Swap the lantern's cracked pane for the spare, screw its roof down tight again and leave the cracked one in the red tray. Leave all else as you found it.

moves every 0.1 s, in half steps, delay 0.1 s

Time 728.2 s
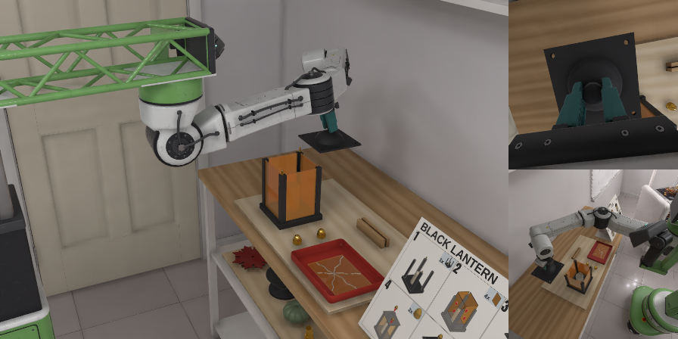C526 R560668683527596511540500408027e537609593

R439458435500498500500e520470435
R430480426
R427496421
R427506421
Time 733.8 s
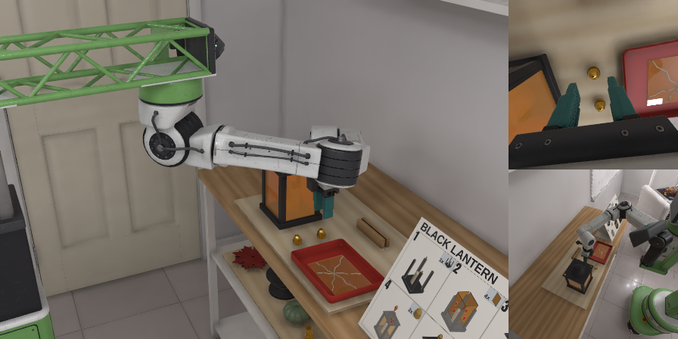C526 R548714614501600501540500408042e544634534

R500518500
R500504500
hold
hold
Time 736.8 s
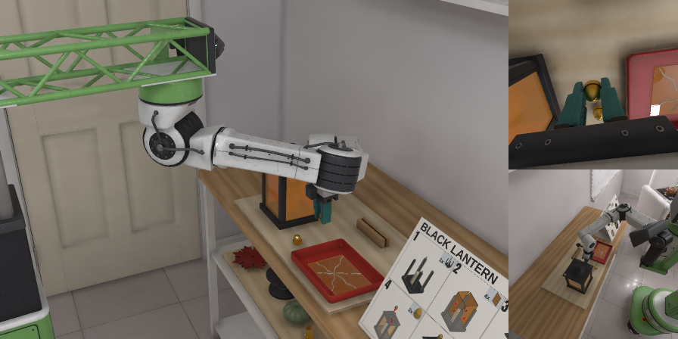C526 R549710615512599507548500412024e543628530

R506388503510470470500
R504390503503468477500
R501390504496466486500
R496396515493464493500
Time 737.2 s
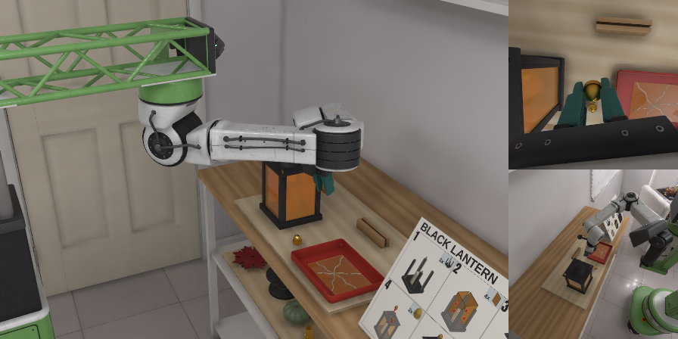C526 R550689615527595517564495423024e542616525

R492402535491462495500
R486422562493462495500
R481450585495462495500
R477474600497462494500
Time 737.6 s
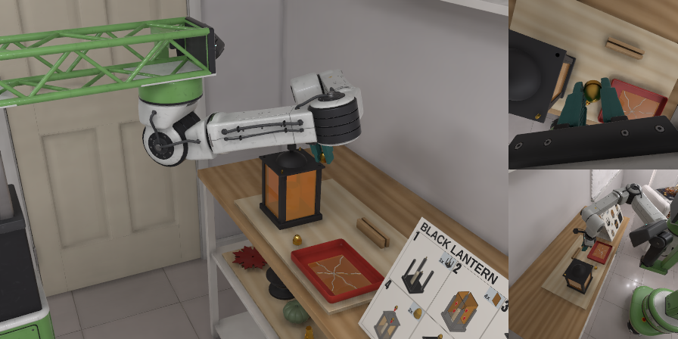C526 R548668625527594520584487447024e542602534

R475488606497462494500
R473496606496464499500
R473502604489466505500
R471506601482468514500
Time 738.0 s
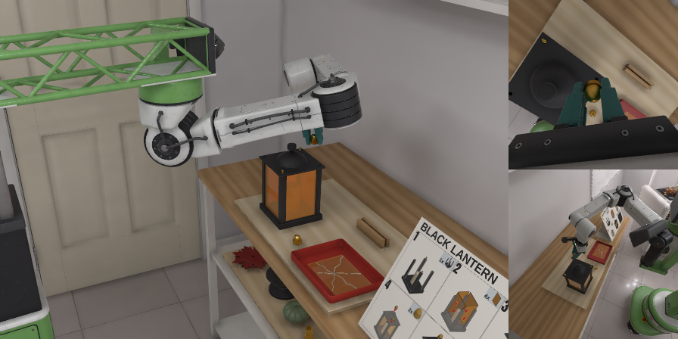C526 R543666647522595523595484472024e544603556

R468512597473472522500
R472528582471476522500
R479550559474480517500
R488560532481488512500
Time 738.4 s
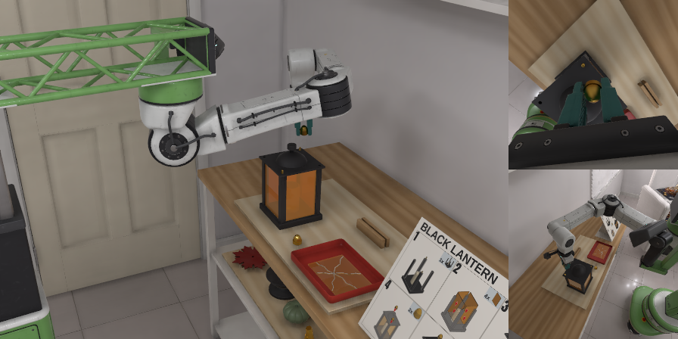C526 R537669665506599509600494492024e543607578

R494552515491494507500
R499532504
R500512500
hold
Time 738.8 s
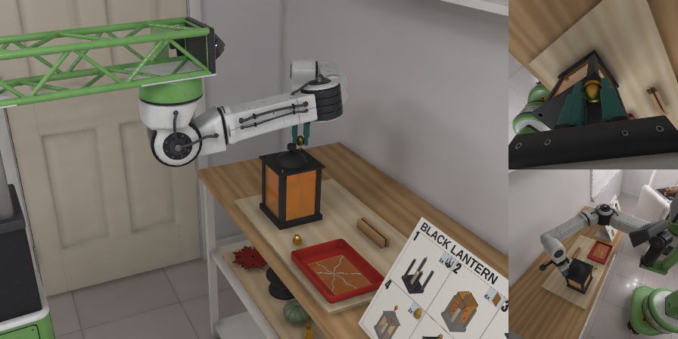C526 R535680670500600500600500499024e541615587

hold
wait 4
R500498498
hold
R500502498500490500500
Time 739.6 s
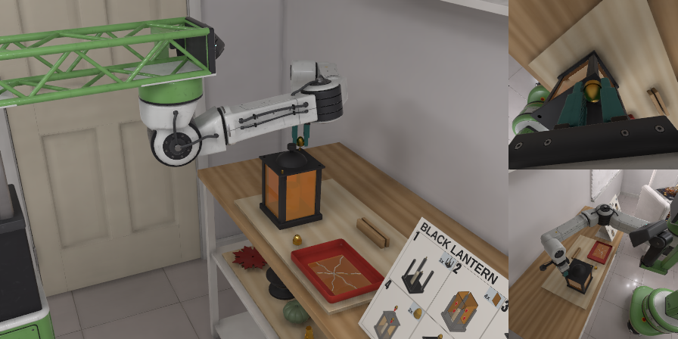C526 R535680669500600500600500498024e541615587

R500504500500476500500
R500506500500466500500
R498504500500462500500
R498504500500460500500
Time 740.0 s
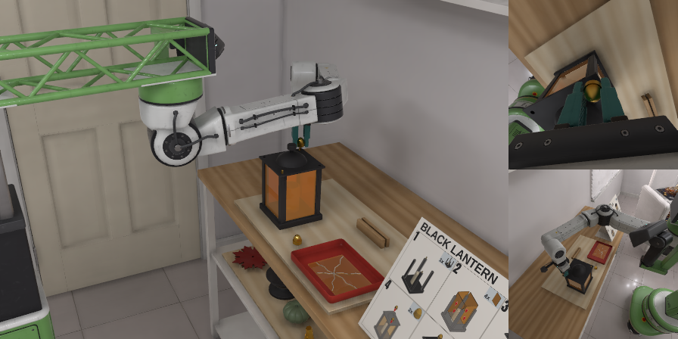C526 R536681669500600500599500517024e541616587

R498504500500460500500
R500506500500470500500
R500508500500486500500
R500506500
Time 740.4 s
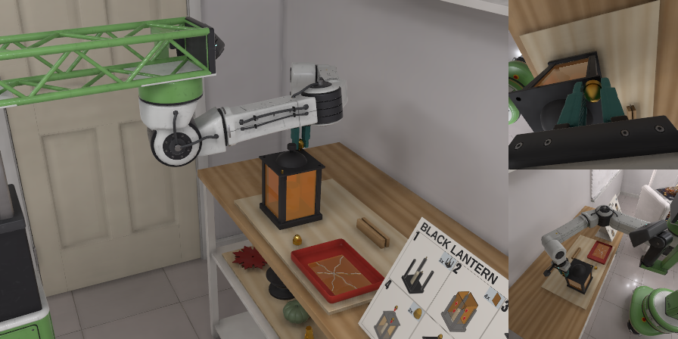C526 R535682669500600500591500540024e541617587

hold
R500500500
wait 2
R500500500500544500500
R500500500500588500500
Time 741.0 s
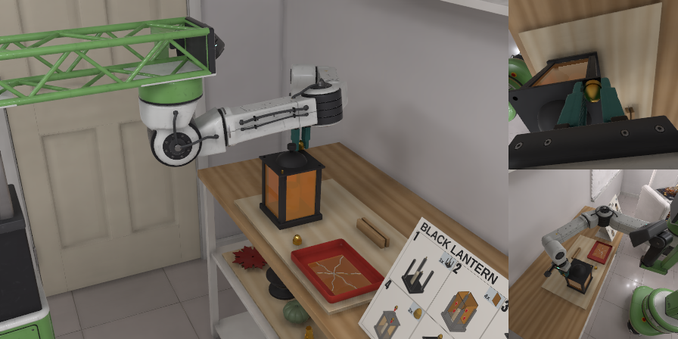C526 R535683669500600500593500537024e541617587

R500500500500606500500
R500500500500608500500
R500500500500608500500
R500500500500608500500
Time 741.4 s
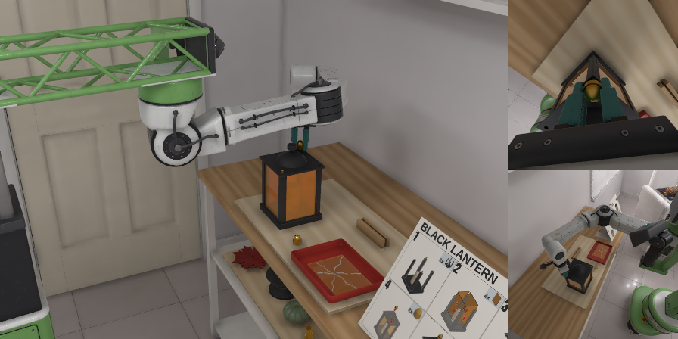C526 R535683669500600500592500462024e541615587

R500500500500608500500
R500500500500608500500e500500500
R500500500500608500500
R500500500500608500500
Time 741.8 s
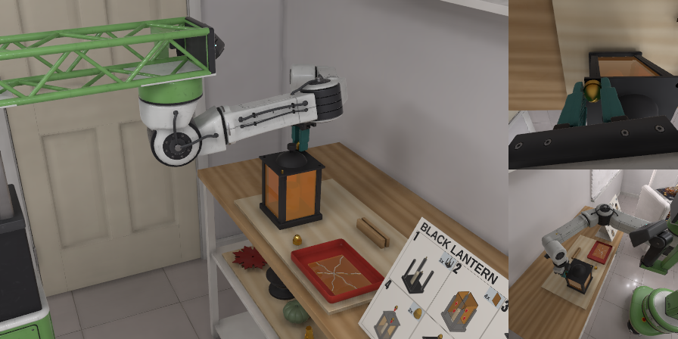C526 R535683669500600500537500407024e541615587

R500498500500608500500
R500498500500608500500
R500498498500608500500
R500498498500608500500
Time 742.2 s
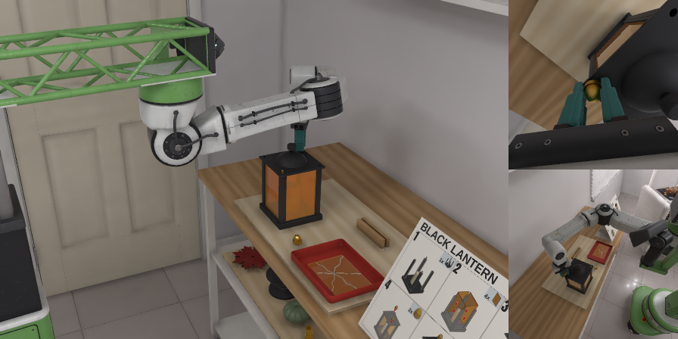C526 R535683669500600500460500408024e540613588

R500498498500608500500
R500498498500600500500
R500498498500564500500
hold
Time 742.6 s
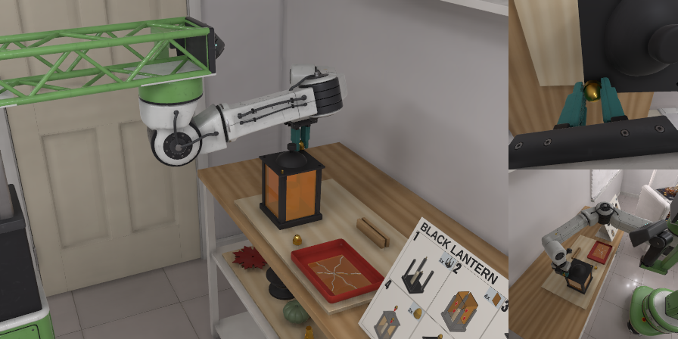C526 R535683670500600500411500454024e540611588

R500498498500504500500
hold
R500498498500500500514
R500498498500498500509
hold
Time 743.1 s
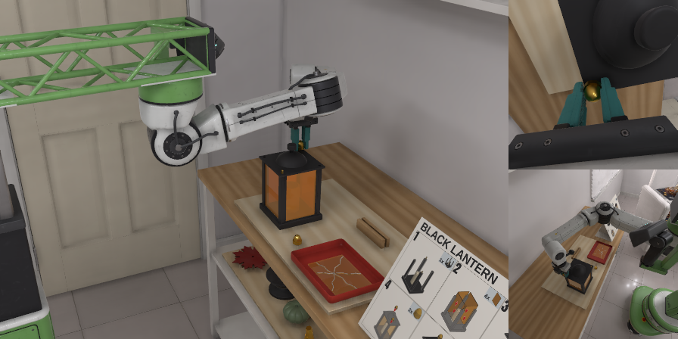C526 R535683670500600500407500464024e540611588

hold
hold
hold
R500500500500492500500
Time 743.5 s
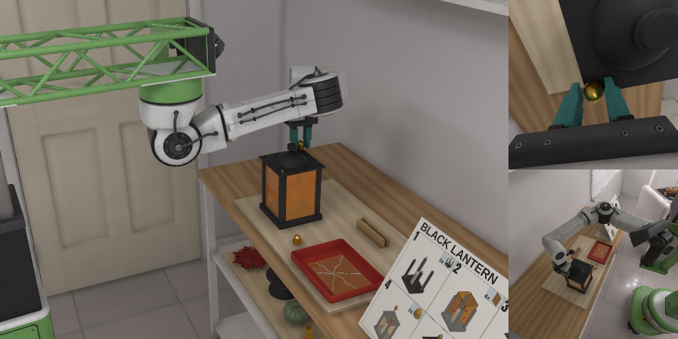C526 R535683669500600500407500463033e540611588

R500500500500456500500
R498500500500418500500
R500500500500398500500
R500500500500394500500
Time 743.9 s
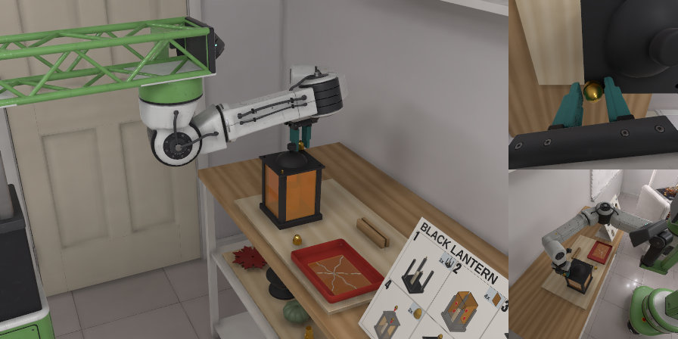C526 R535683669500600500429500429033e540612588

R500498500500394500500
R500498500500394500500
R500500498500394500500
R500500498500394500500
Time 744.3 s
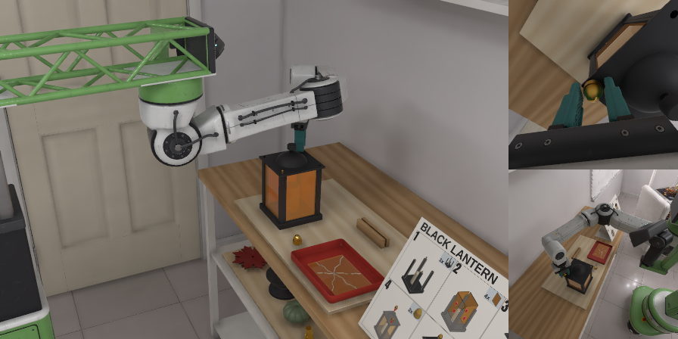C526 R535683669500600500500500400033e540614588

R500498500500394500500
R500498500500394500500
R498500500500394500500
R500500500500394500500
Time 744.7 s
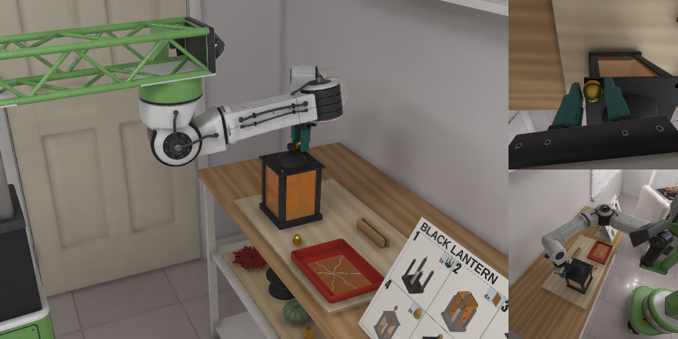C526 R535683669500600500563500422033e541615587

R500498500500394500500
R500498500500394500500
R498500500500394500500
R498500500500394500500
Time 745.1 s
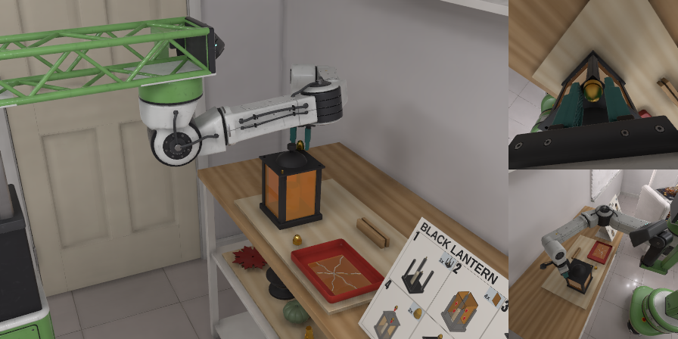C526 R535683669500600500599500490033e541616587

R500500500500394500500
R500498500500394500500
R500498500500394500500
R500498500500392500500
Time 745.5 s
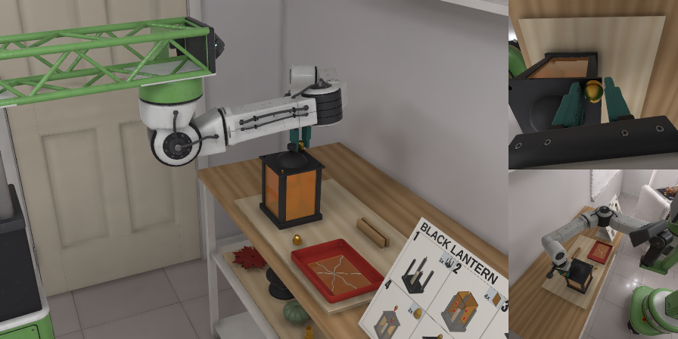C526 R535683669500600500578500563033e541617587

R500500500500392500500
R500500500500394500500
R500500498500394500500
R500500498500394500500
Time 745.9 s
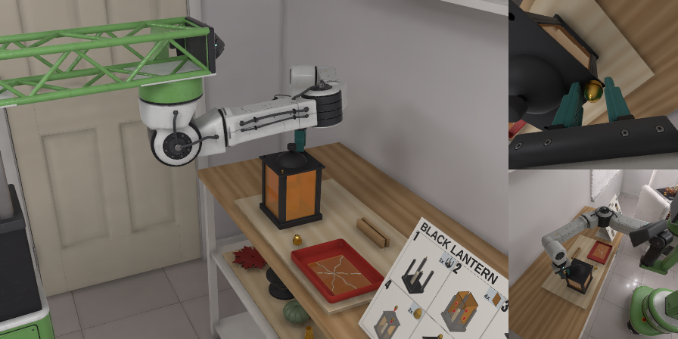C526 R535683669500600500510500599033e541618587

R500500500500394500500
R498498500500394500500
R498498500500394500500
R500500500500400500500
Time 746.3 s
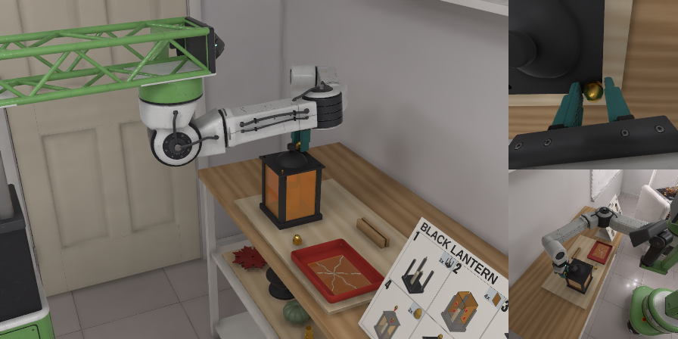C526 R535683669500600500437500578033e541619587

R500500500500438500500
R500498500500478500500
hold
hold
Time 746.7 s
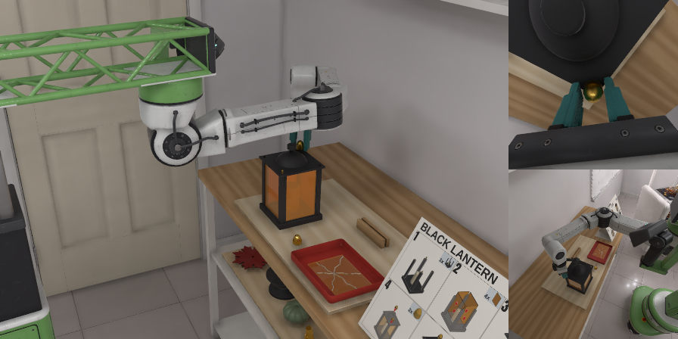C526 R535683669500600500408500540033e541620587

R500500500500500500467
hold
hold
hold
hold
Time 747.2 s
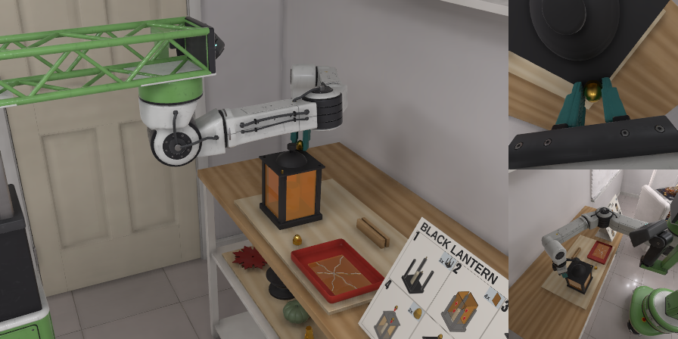C526 R535683669500600500408499540025e541620587

hold
R500498498500508500500
R500498498498544500500
R500498498498582500500
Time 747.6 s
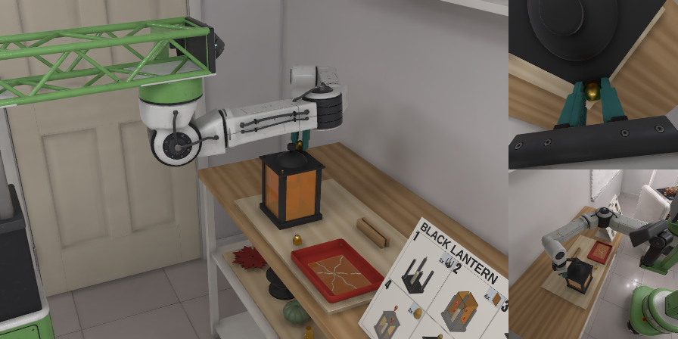C526 R535683669500600500411500545024e541620587

R500498498500602500500
R500498498500606500500e500504502
R500498498498606500500
R500498500500606500500
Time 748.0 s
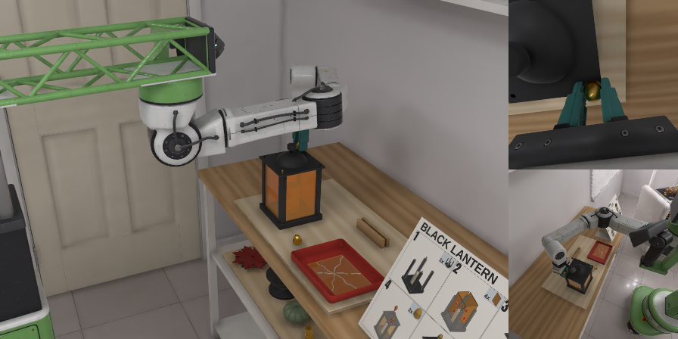C526 R535683669500600500474500597024e541620587

R500498500500606500500
R500498500500606500500
R500498500500606500500
R500500500500606500500
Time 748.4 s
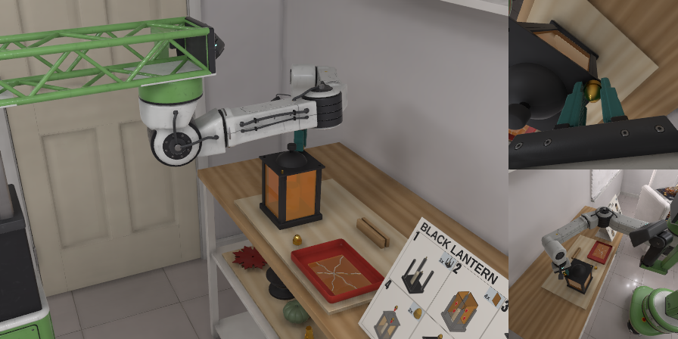C526 R535683669500600500541500591024e541619587

R500500500500606500500
R500500500500606500500
R500500500500608500500
R500498500500608500500
